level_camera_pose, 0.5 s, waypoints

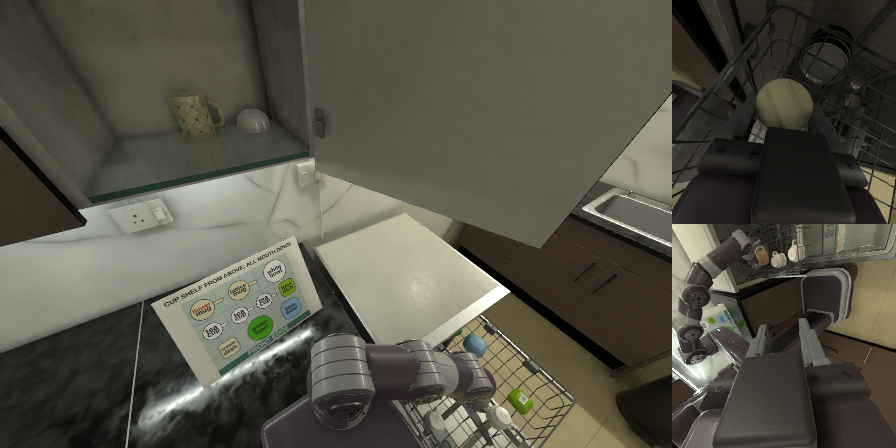R 501 612 -259, -34 71 61, 35 70 -62, 42. L 295 983 298, -58 64 51, 66 0 75, 72. Base. Head 60 40. Camera 1643, 0 64 77, 100 0 0
R625653185466571561535570438042 L574746325442564551566500575072 B500500500 E500500

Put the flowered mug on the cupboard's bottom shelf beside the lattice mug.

L575742324442564551566500575062
